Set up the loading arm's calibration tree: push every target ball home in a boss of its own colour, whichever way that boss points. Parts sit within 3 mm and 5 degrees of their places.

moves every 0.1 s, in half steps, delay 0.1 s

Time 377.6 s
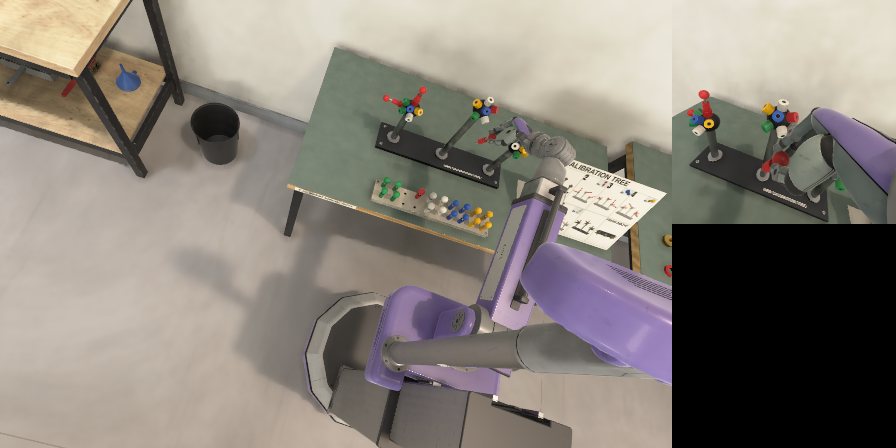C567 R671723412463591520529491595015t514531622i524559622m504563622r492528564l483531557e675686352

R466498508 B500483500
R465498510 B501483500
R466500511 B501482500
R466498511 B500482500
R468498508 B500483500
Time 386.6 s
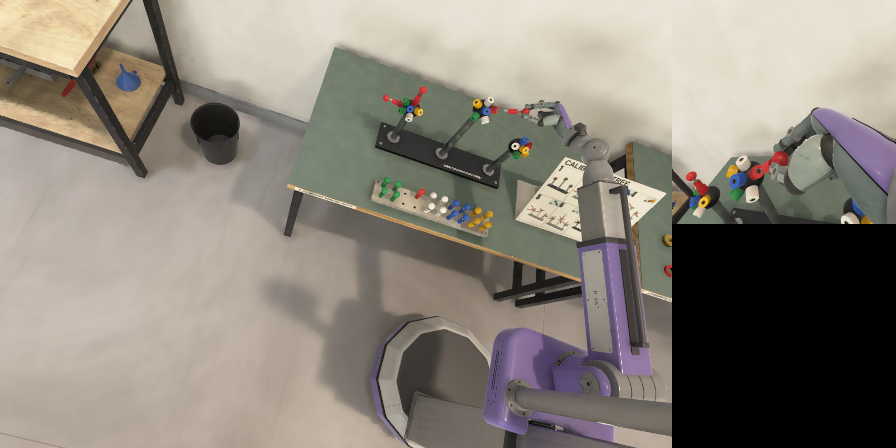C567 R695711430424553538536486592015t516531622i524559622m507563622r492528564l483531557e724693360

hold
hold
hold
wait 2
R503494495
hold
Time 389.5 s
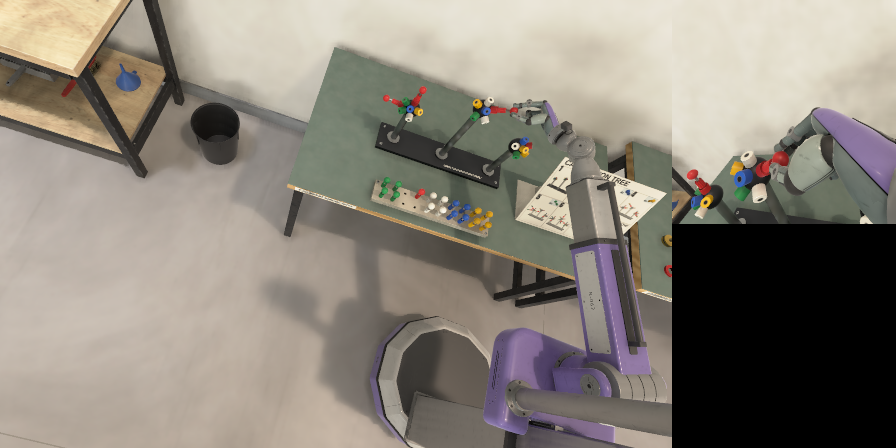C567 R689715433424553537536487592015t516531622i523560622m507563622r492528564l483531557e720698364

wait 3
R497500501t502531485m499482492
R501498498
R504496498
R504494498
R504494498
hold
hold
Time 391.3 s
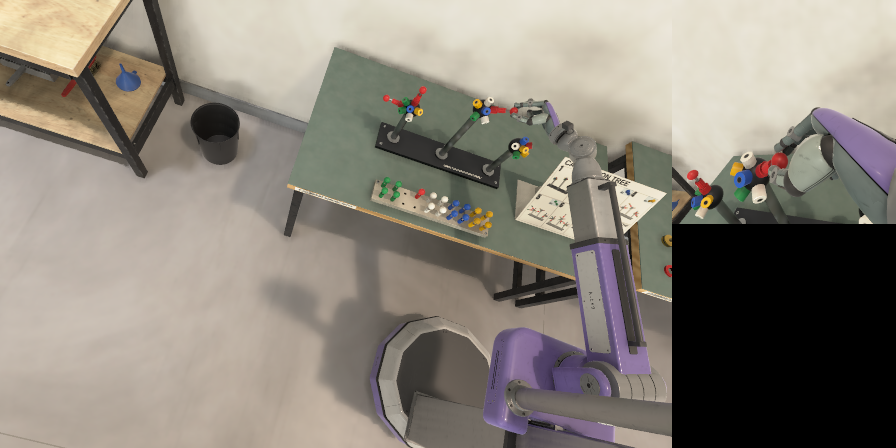C567 R690715433423553537536487592021t516527622i523562623m508565623r492528564l483531556e720697363

Rt500495500m499506500r499501509l500500510
Rt500498500r499501507l500500508
Rt499501500m499500500l500501508
Rr500501503l500501505
R506494494r500501503l500502505
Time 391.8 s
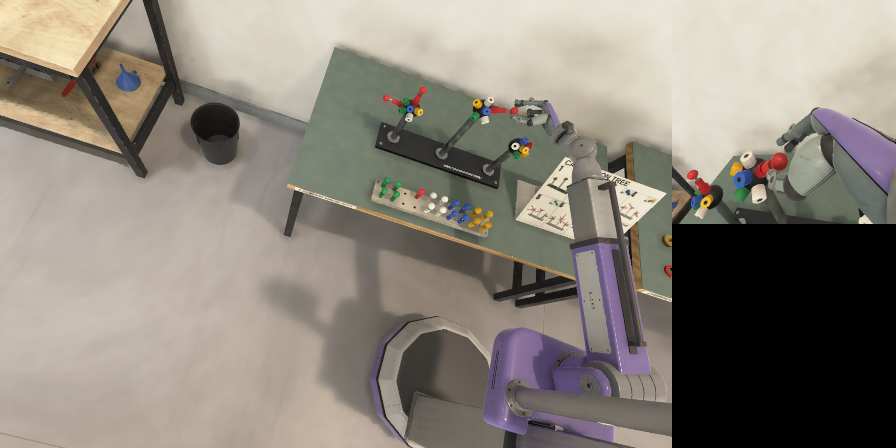C567 R690715433423553537536487592035t515523622i523573624m507572623r491529574l482531566e720697363

R514488490r500501503l500501502
R522482485r500501502l500501502
R527478484l500501502
R527476484
R524478485
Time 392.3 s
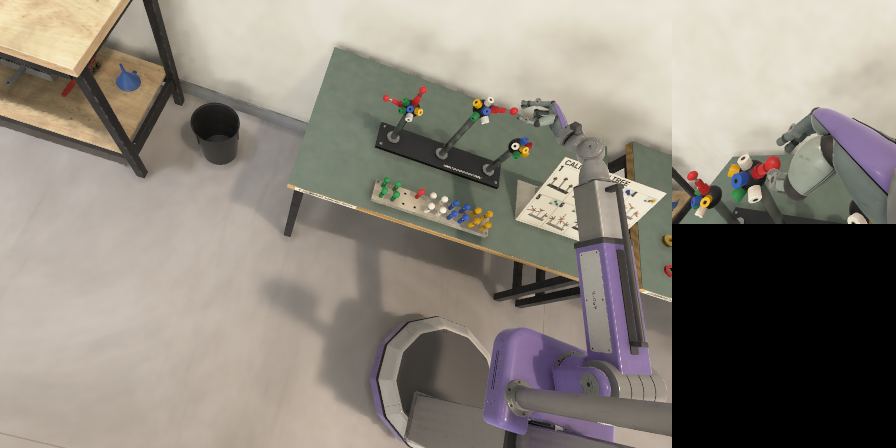C567 R694711431424553537536487592034t515523621i523573624m506572623r492531578l482532570e723695361

R518484488
hold
hold
hold
hold
R499496490497500498500
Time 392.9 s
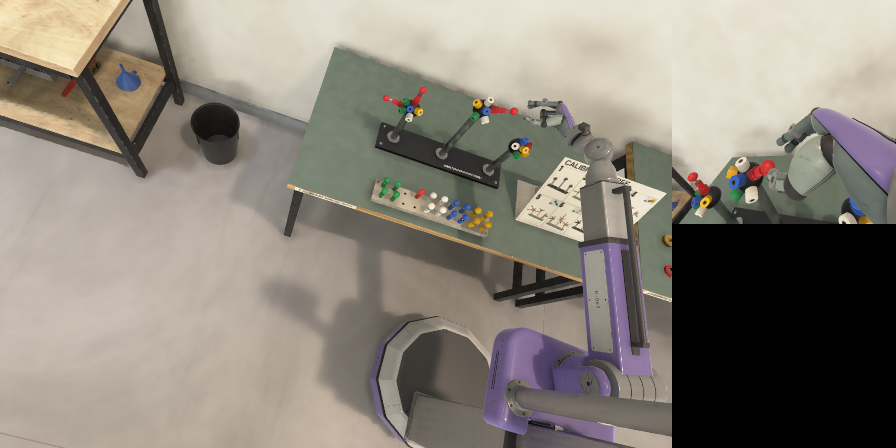C567 R697709429424553537536487592034t515523621i523573624m506572623r492531578l482533570e726692360

R496496481493500496500
R491494470488500492500
R487494462481500490500
R483496453476500486500
R478502447472500481500
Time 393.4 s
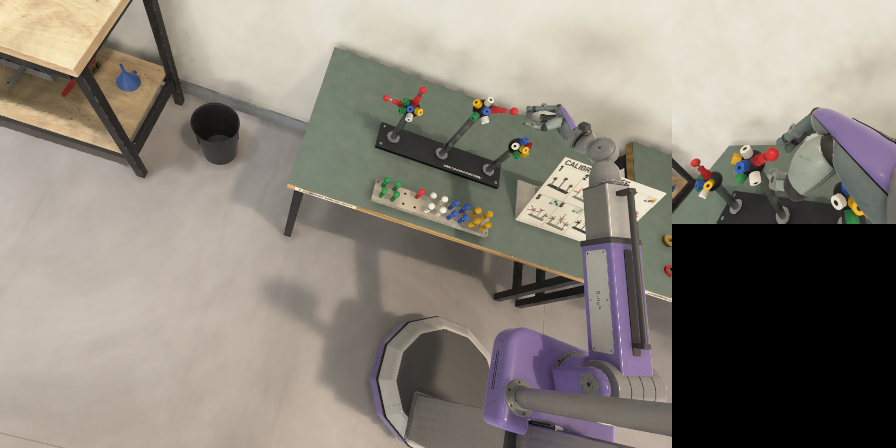C567 R694709423427561531535495593034t515523621i523573624m506572623r492531578l482533570e723688356

R471508445471500479500
R466514446470500476500
R459522449472498474500
R455530456475496472500
R449540461477496470500
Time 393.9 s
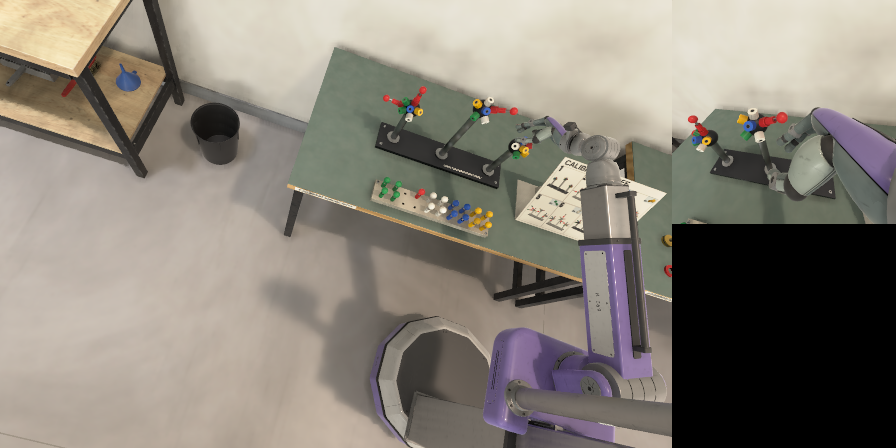C567 R686714409442580513536511592034t515523621i523573624m506572623r492531578l482533570e712679351

R443550467478494468500
R438560474482492466500
R437566480484492466500
R433572485488490468500
R428574489489490469500
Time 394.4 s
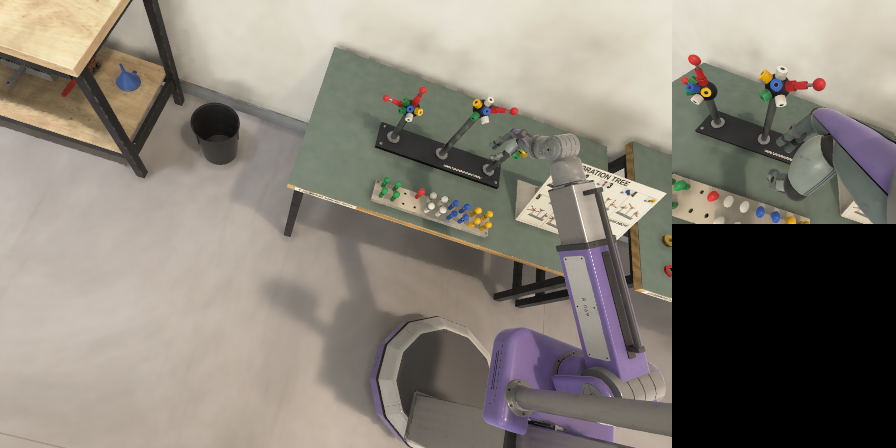C567 R671730402467594496536516592034t515523621i523573624m506572623r492531578l482533570e690683352

R430574490490490467500
R432574491490490467500
R432576491492490468500
R433576492491490470500
R434576490491490470500
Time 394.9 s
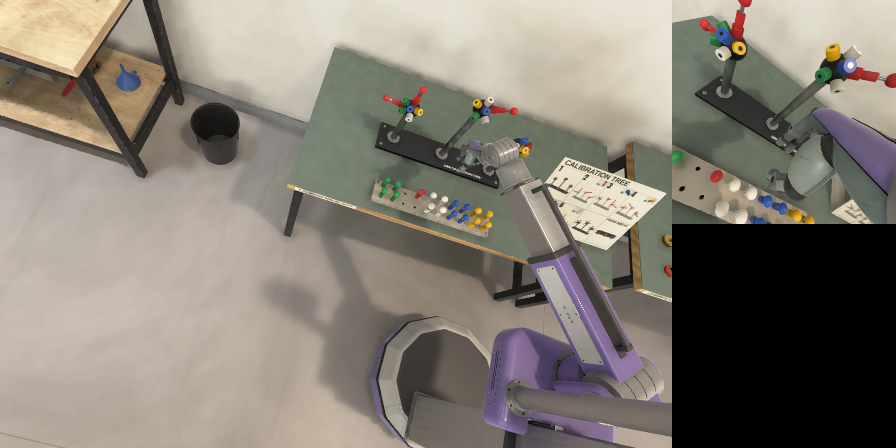C567 R654751399496599486531514594034t515523621i523573624m506572623r492531578l482533570e664697356

R433576492491490470500
R439574491493490471500
R449574490493492474500
R464574486495494482500
R478574483496496488500
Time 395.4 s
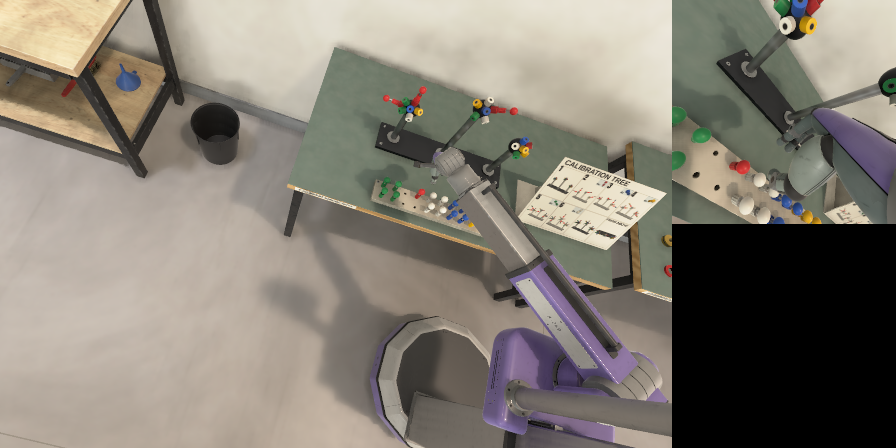C567 R639771397522595480528514595034t515523621i523573624m506572623r492531578l482533570e640714359

R493566481
R505558482
R512546486
R511538491
R506530494
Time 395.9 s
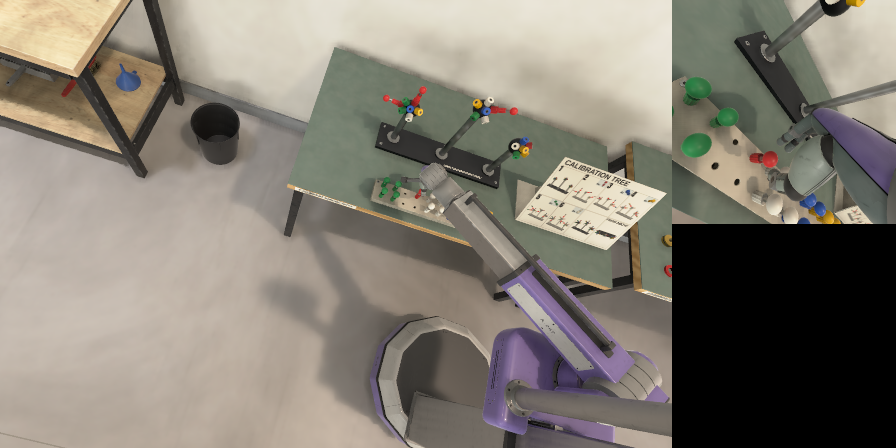C567 R639786393526594479527514595034t515523621i523573624m506572623r492531578l482533570e636729356

R505524496
R505514496
hold
hold
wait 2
R500498500
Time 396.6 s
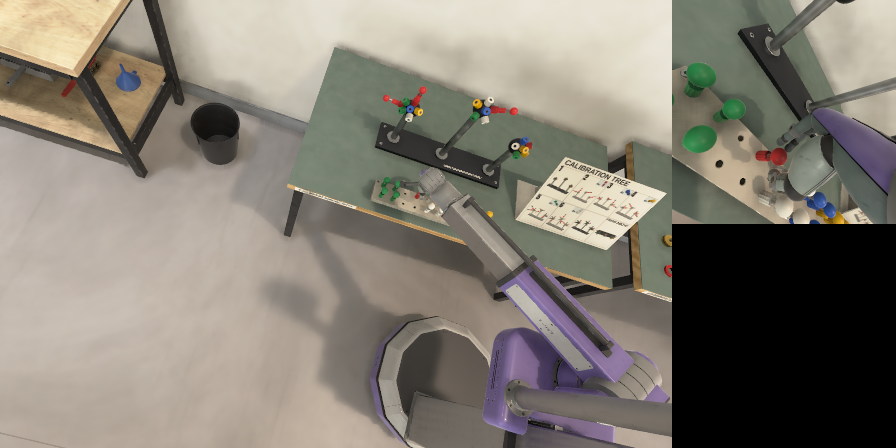C567 R639791392526594479527514595034t515523621i523573624m506572623r492531578l482533570e637734355

hold
R500498500
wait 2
R500500500t500502500i500487498m500497500
Rt500504500i500485498m500496500
Ri500488498m500496500
Rt500503500i500496499m500496500
R503498499t500498500i500503500m500496500
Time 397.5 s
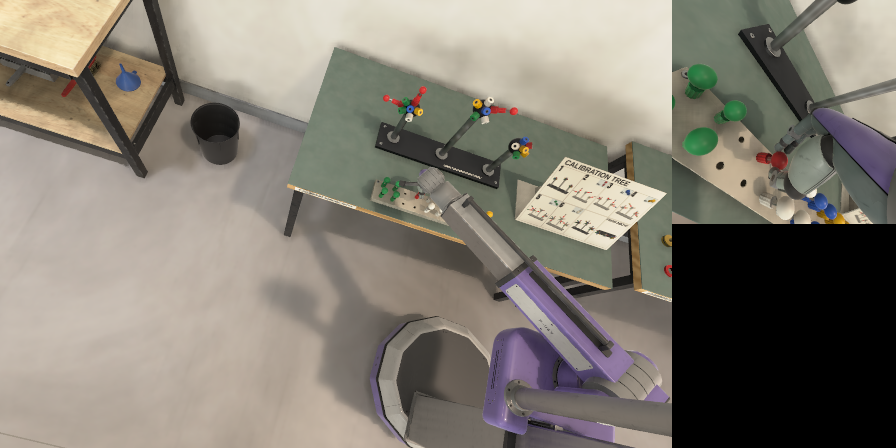C567 R639791393526594479527514595024t515525622i524561622m506568623r492531578l482533570e636734355

Ri500504501m500496500
Ri500504501m500496500
Rm500496500
Ri500501500m500496500
Rm500496500
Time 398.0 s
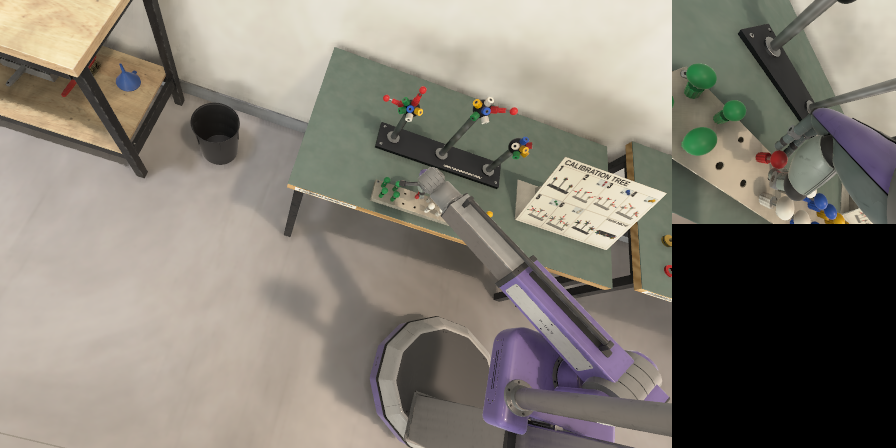C567 R639791393526594479527514595025t515524622i524565623m506562623r492531578l482533570e636735355

Rm500496500
Rm500495500
Rt501505499i500497499m500498499
Rt501514497i499493499m500496498r500499496l501499498
Rt502518496i499492499m500495497l502499496
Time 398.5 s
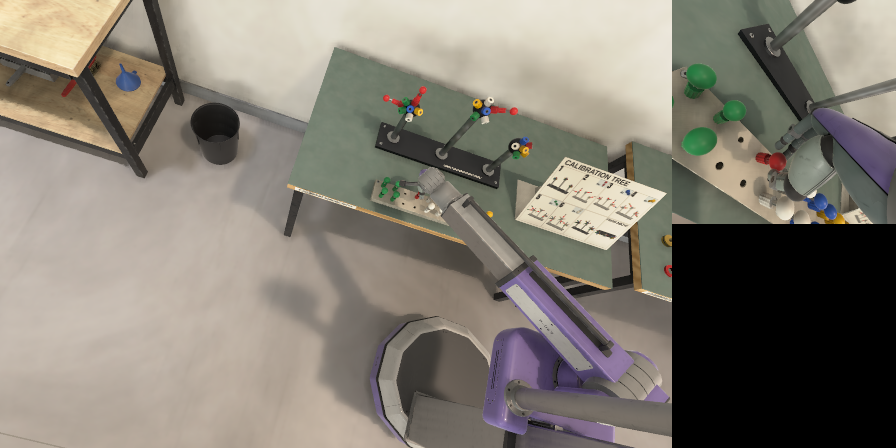C567 R639791393526594479527514595023t515523622i524565623m506558623r492531578l482533570e636734355

Rt501515496m499493496r500499496
Rt501516495i499492498m499489495r500499496l502499496
Rt501519494i498490498m499487494r500499496l501499496
Rt501520493i498490497m500487494r500499496l501499496
R501494498r500499496l501499496
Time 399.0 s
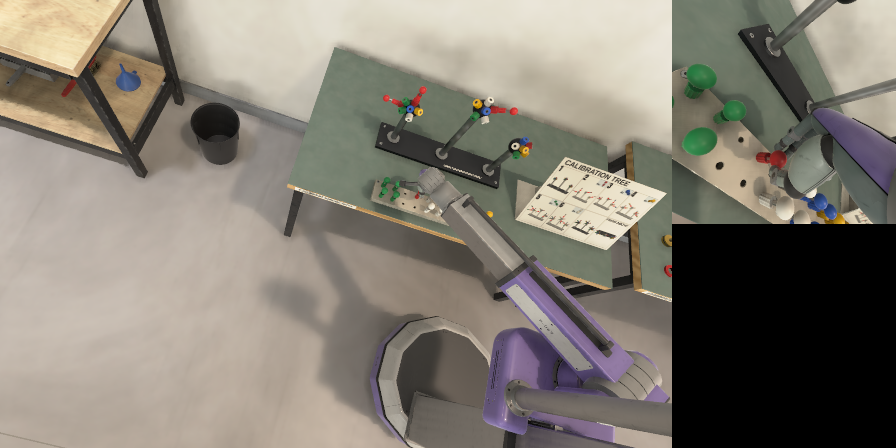C567 R639791393526594479527514595017t515527621i523561623m506558623r492530573l483531564e636734355

R501484498r500499496l501500496
R501476498r500499496
R502472497r500499496l500500498
R504466498r500500496l500500498
R503458499
